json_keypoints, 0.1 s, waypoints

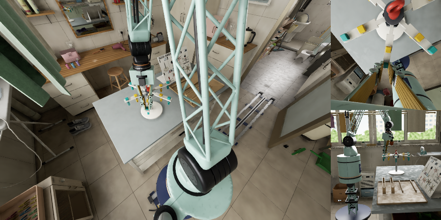R 467 -29 1102, -18 15 -97, -60 -80 -1, 19. Base. Camera 38 163 1644, 48 -38 -79, -62 -78 0
{"arm": {"points": [488.7, -46.4, 1218.9, 478.6, -13.5, 1102.4, 455.4, -44.3, 1102.1]}, "base": [0.0, 0.0, 0.000]}

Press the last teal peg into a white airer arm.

{"arm": {"points": [491.2, -48.2, 1215.1, 473.7, -21.2, 1099.0, 461.7, -37.2, 1098.8]}, "base": [0.0, -0.7, 0.000]}
